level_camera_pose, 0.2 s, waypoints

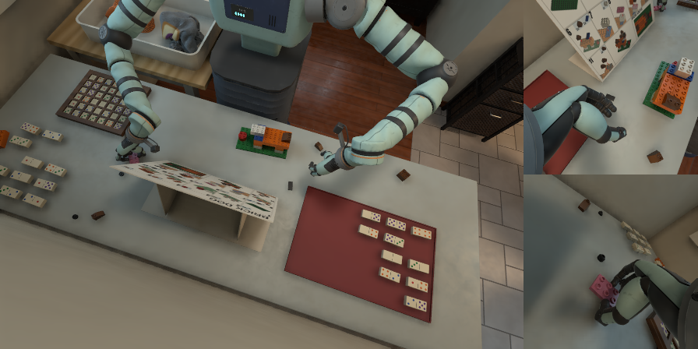R -406 857 411, -3 100 -1, -93 -3 -36, 17, tips 14 19 91, 14 58 92, 6 38 53. L 224 719 359, 0 77 64, 61 -51 61, 30, tips 13 -18 105, 18 -61 105, 3 -61 105. Base. Camera 1597, 6 92 39, 100 -6 0
R398714353497600499407497464017t500500500i500500500m500500500 L556680340500577564561449561030t500500500i500500500m500500500 B500500500

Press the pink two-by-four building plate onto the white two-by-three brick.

R398713353497600499407497462002t500504498i500495499 Lt501499500 B501499500
